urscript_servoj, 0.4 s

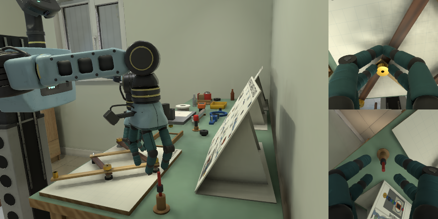R joints 87 42 -81 53 -97 94 56, 600 -374 113, 0 0 -100, -70 71 0, 35, tips 19 -26 131, 19 26 131, -19 26 131, -19 -27 131. L joints 82 -9 -91 59 -98 86 -41, 479 -104 43, 0 1 -100, -33 -95 -1, 0, tips 19 4 130, 19 -6 130, -19 -17 131, -19 15 131. Torso joints 631. Base. Camera 743 -838 326, -22 96 -20, 98 21 -5
servoj([1.5105, 0.7299, -1.4066, 0.9193, -1.6875, 1.6402, 0.9726]) # right
rq_move(174) # right
set_thumb([0.019, -0.026, 0.131]) # right
set_index([0.019, 0.026, 0.131]) # right
set_middle([-0.019, 0.026, 0.131]) # right
set_ring([-0.019, -0.027, 0.131]) # right
servoj([1.4290, -0.1528, -1.5845, 1.0253, -1.7024, 1.5087, -0.7192]) # left
rq_move(255) # left
set_thumb([0.019, 0.004, 0.130]) # left
set_index([0.019, -0.006, 0.130]) # left
set_middle([-0.019, -0.017, 0.131]) # left
set_ring([-0.019, 0.015, 0.131]) # left
set_torso([0.631])
set_base([0.000, 0.000, 0.0000])

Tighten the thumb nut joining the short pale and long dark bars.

servoj([1.5108, 0.7306, -1.4065, 0.9218, -1.6875, 1.6406, 0.9743]) # right
rq_move(175) # right
servoj([1.4358, -0.1675, -1.5967, 1.0221, -1.6921, 1.5027, -1.0723]) # left
rq_move(254) # left
set_thumb([0.019, -0.005, 0.125]) # left
set_index([0.019, 0.010, 0.121]) # left
set_middle([-0.019, 0.001, 0.123]) # left
set_ring([-0.019, -0.005, 0.122]) # left
set_base([0.000, 0.000, 0.0001])
